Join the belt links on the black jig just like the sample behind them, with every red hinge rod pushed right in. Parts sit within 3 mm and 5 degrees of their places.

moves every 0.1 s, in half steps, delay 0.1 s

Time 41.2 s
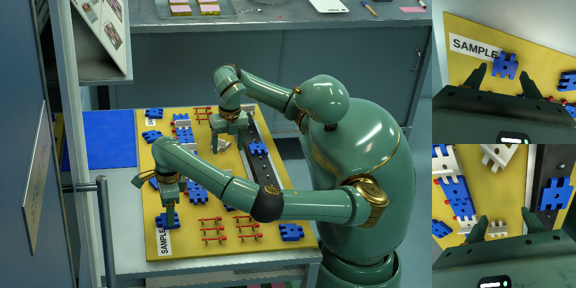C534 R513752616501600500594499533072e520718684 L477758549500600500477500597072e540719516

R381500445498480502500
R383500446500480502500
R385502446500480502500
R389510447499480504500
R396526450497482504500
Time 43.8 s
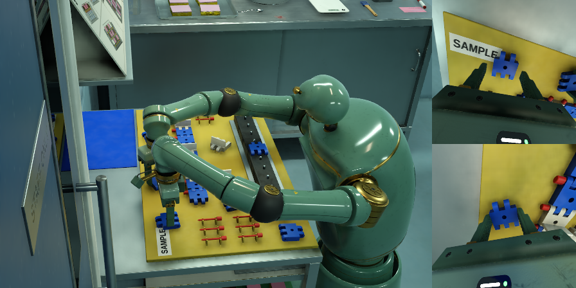C534 R466765596500600500583500556054e518721645 L477758549500600500477500597072e540719516

R502496500
R504482501
R510464502
R532442505500504500500
R558428507500508500500
R589442512500514500500
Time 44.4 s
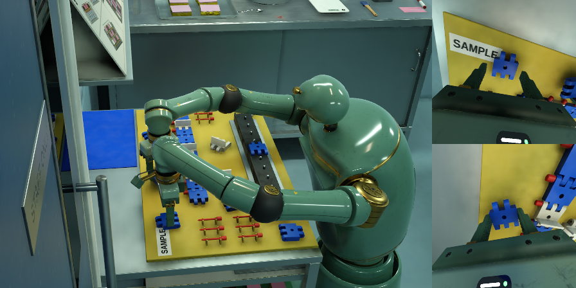C534 R472754596500600500584500554054e519715650 L477758549500600500477499597072e540719516

R615464515500518500500e495488586
R627484519500520498500e494508580
R630494520501520496500
R631498518501520496500
R633500516500520498500
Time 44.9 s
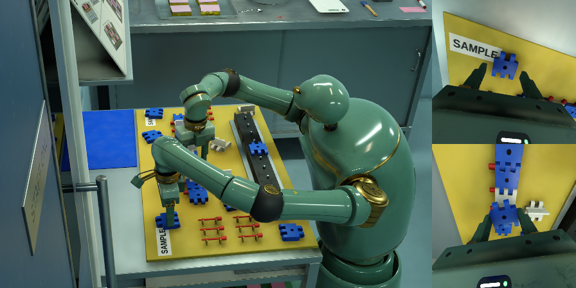C534 R504750600499600499592501539054e518715669 L477758549500600501477499597072e540719516

R631500518500520498500
R631500518503520496500
R629500518503520496500
R625500517501520496500
R607500514500518498500
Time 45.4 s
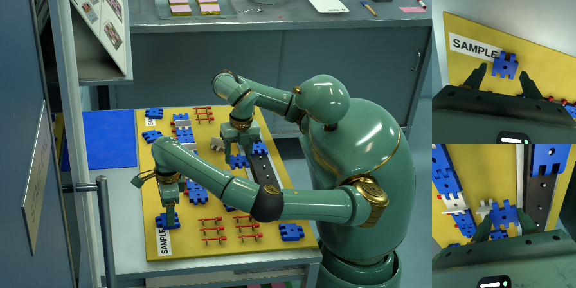C534 R537750605499600500598501521054e517720670 L477758549500600501477499597072e540719516

R583500511500514498500
R552500506
R524498504
R510498502500502498500
hold
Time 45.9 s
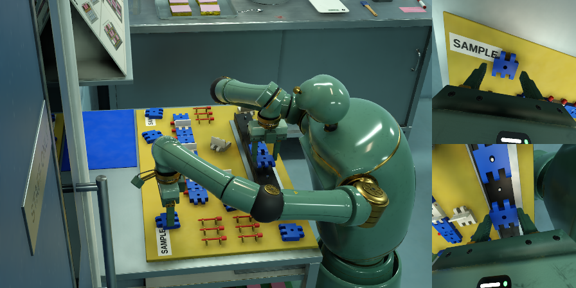C534 R548750606500600500599500515054e516722665 L477758549500600500477500597072e540719516

hold
hold
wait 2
R500502500
hold
hold
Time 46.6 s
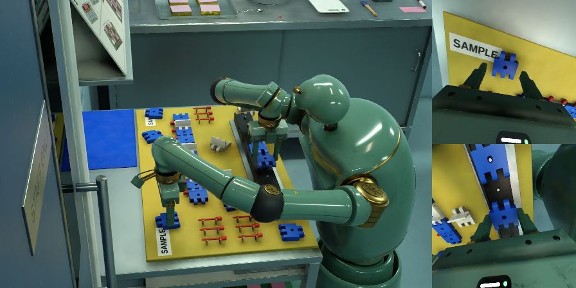C534 R549750606500600500599500514054e516722665 L477758549500600500477500597072e540719516

R502498500
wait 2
R502502500 L500502502
R502506500 L498506502
R502508500 L497508504
R502510500 L497508504
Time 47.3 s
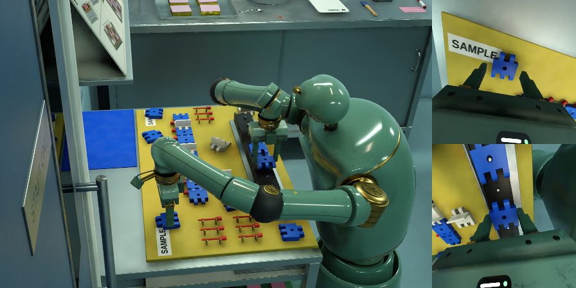C534 R549751606500600500599500514054e516723665 L477759549500600500477500597072e540719517

R502510500 L499508504
R500510502 L500510502
R500510500 L502510500
R502510500e497516495 L502510500
R502510500 L502508500
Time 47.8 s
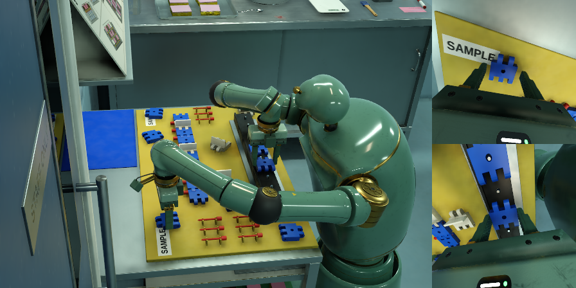C534 R549755606500600500599500514054e515726665 L476762549500600500477500597072e539721517

R502510500 L500506500
R502506500
hold
hold
R502498500500500500514 L502500500500500500470
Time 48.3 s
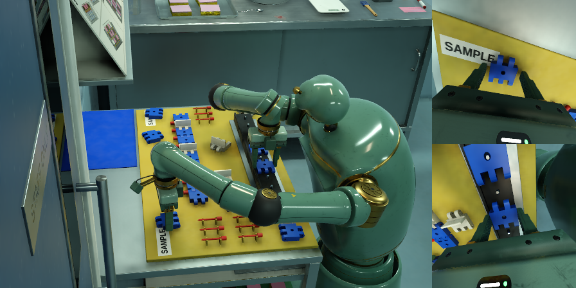C534 R549756606500600500599500514054e515727665 L476763549500600500477500597070e539722516

R502498500500500500512
hold
hold
L502496500
R500492500 L506482503500504500500
R502482500 L515466506500508500500
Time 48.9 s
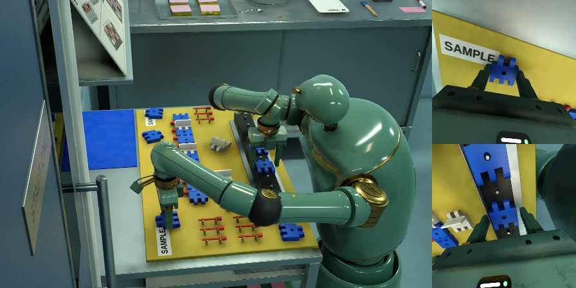C534 R548755606500600500599500514066e515727665 L477762550500600501478500598055e539721516

R502478500 L537444520500522500500
R500480502500498500500 L561434536500538500500e517464484
R490486511500494500500 L585446551500554500500e520472475
R478494525500490500506 L602470562500564498500e518484472
R455500546500480500500 L611488566500570498500
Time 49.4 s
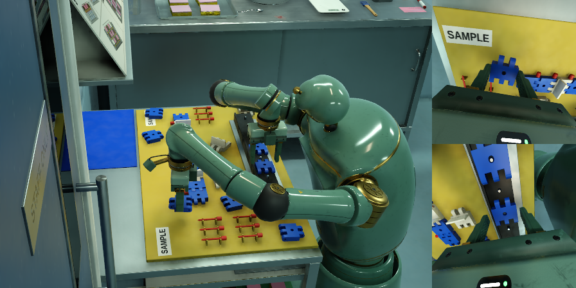C534 R547752608500600500598500517069e516724669 L491750558499600500510500600055e544714511

R434500565500470502500 L613494566500570498500
R419498581500464502500 L615496568500572498500
R414498586502462502500 L613496568502572498500
R410498587502460502500 L613498568502570498500
R408498589502458502500 L615498566500572498500
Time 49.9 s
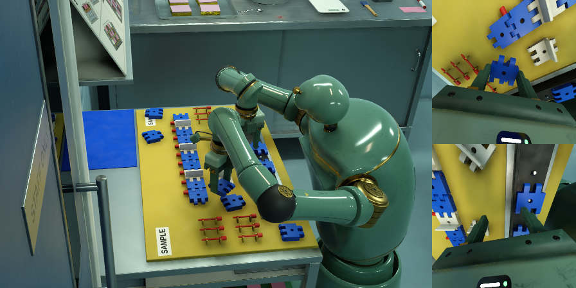C534 R528752626500600500589500545072e524721697 L520749575499600500567501574055e545713510

R407498591502460502500 L613498568500572498500e482500542
R407498591502460502500 L609498565501568496500
R408498589500460502500 L595498555501558496500
R408498589500458502500 L576498544502546498500
R406498589502458502500 L548500528502530498500
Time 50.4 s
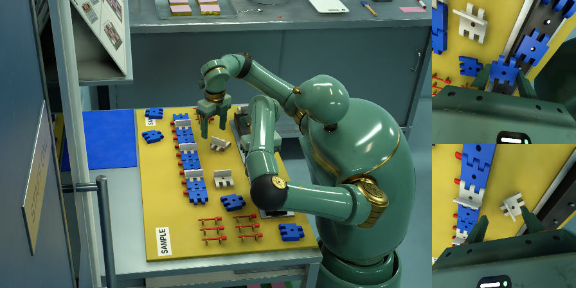C534 R501752652501600499564500577072e535719712 L548749592499600500598501522055e541711522

R406498587502460502500 L524502514500514498500
R406500589501460504500 L509502505500506498500
R408500589501460504500 L504502503
R408498589502460502500 L502502500
R408500587502460502500
